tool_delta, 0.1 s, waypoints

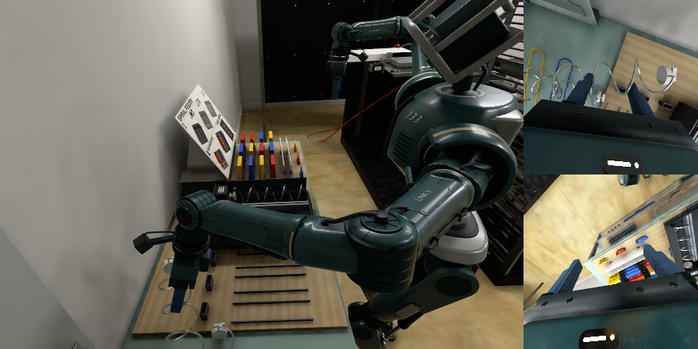R 279 333 1080, 0 100 0, -33 0 -94, 110. L -199 511 345, -33 93 -15, -13 11 99, 62. Base. Camera 678, -3 55 84, 100 5 0

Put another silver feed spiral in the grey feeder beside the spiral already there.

R500500500500500500500 L465567479508497477493 B500500500
